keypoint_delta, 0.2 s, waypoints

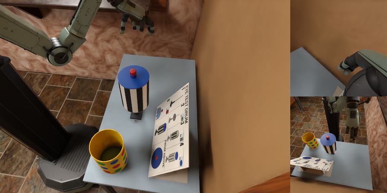R -48 512 783, 0 100 0, 100 0 -2, 115, tips 20 -13 147, 31 125 149, 8 126 150, -13 48 80. Camera 1715, -1 80 60, 100 1 0

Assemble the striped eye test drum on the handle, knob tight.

done
